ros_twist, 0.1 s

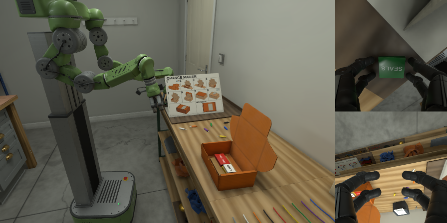R 477 -201 1060, 26 0 -97, 0 100 0, 39, tips 19 -28 131, 18 28 131, -18 28 131, -18 -28 130. L 536 331 883, 0 0 -100, -61 -79 0, 67, tips 18 41 147, 18 -41 146, -18 -41 146, -18 40 146. Base. Camera 510 -1111 1464, 1 91 -42, 100 -2 -2

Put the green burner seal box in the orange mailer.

right_twist: {linear: {x: 0.000, y: 0.000, z: 0.000}, angular: {x: 0.00, y: 0.00, z: 0.00}}
right_gripper: {position: 0.040}
right_thumb: {thumb_x: 0.000, thumb_y: 0.000, thumb_z: 0.000}
right_index: {index_x: 0.000, index_y: 0.000, index_z: 0.000}
right_middle: {middle_x: 0.000, middle_y: 0.000, middle_z: 0.000}
right_ring: {ring_x: 0.000, ring_y: 0.000, ring_z: 0.000}
left_twist: {linear: {x: 0.000, y: 0.000, z: 0.000}, angular: {x: 0.00, y: 0.00, z: 0.00}}
left_gripper: {position: 0.064}
left_thumb: {thumb_x: 0.000, thumb_y: -0.036, thumb_z: 0.000}
left_index: {index_x: 0.000, index_y: 0.027, index_z: 0.008}
left_middle: {middle_x: 0.000, middle_y: 0.029, middle_z: 0.009}
left_ring: {ring_x: 0.000, ring_y: -0.050, ring_z: 0.000}
cmd_vel: {linear: {x: 0.000, y: 0.000}, angular: {z: 0.00}}
